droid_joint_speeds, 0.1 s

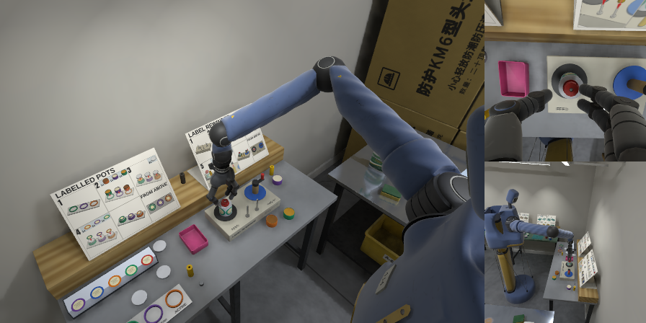R joints 104 48 -126 99 -63 2 -107, 773 -391 167, 4 -2 -100, -39 -92 0, 46, tips 0 -35 177, 15 34 178, -15 34 178. Torso joints 839. Base. Camera 279 354 1155, 35 -67 -66, -88 -47 0

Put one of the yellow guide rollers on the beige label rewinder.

[-0.29, -0.05, 0.34, 0.42, 0.00, -0.79, 0.07, 0.69, 0.000, 0.000, 0.000, 0.000, 0.000, 0.000, 0.000, 0.000, 0.000, 0.044, 0.000, 0.000, 0.00]
